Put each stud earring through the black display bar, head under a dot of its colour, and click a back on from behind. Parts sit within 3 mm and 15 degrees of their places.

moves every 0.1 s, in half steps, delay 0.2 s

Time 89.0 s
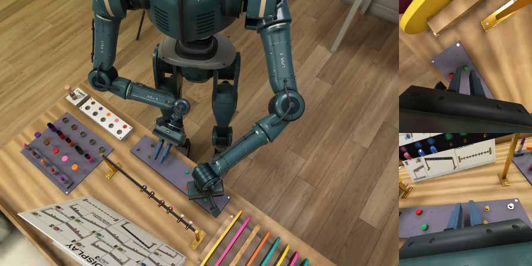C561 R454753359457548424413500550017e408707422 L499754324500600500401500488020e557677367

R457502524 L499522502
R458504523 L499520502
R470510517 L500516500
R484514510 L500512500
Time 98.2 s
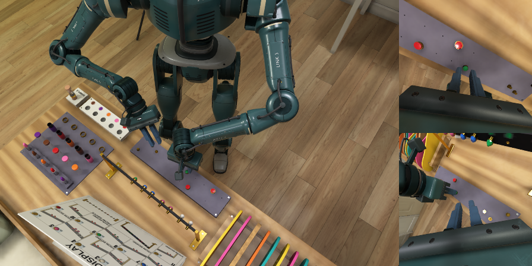C561 R458735369536574443407529478017e377695443 L482754351500600500408500539020e552674365

R515568526445482517500e540534596
R509556515456486513500
R504542508468490510500
R500524503484494507500
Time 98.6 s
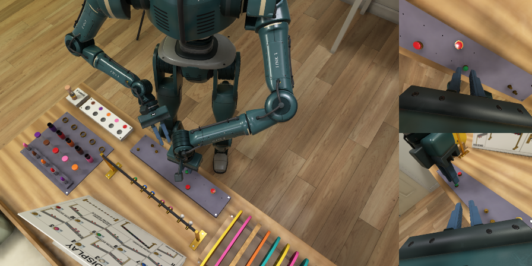C561 R462750375538553424409506459017e385702462 L482754351500600500408500539020e552674365

R499510502495498503500
hold
hold
hold
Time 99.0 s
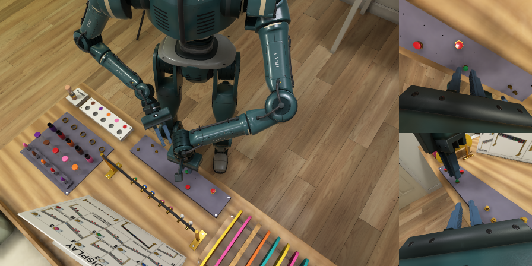C561 R462753376538549421410500456017e388703466 L483754351500600500408500539020e552674365

R500498497
hold
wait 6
R481500492 L500510500
R463502482 L500518500
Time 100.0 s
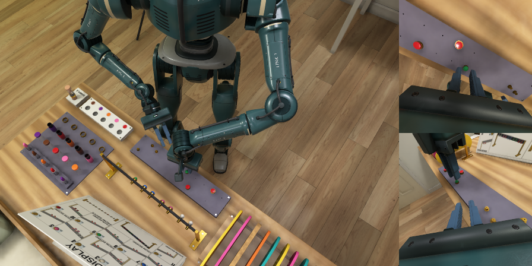C561 R462753375538549421410500456017e387703465 L483754351500600500408500539020e552674365

R455502476 L499522502
R458504478 L500520500
R471508484 L500518500
R484514492 L500512500
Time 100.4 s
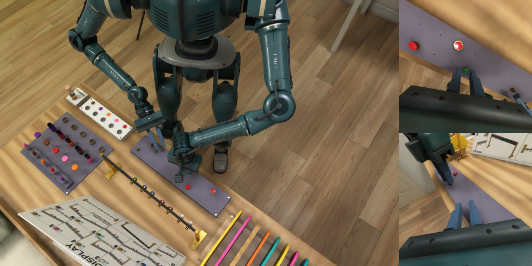C561 R455753372538549421410500456017e384701464 L482758351500600500408500539020e551676366

R493516496 L500508500
R498514499
R500510500 L500502500
hold
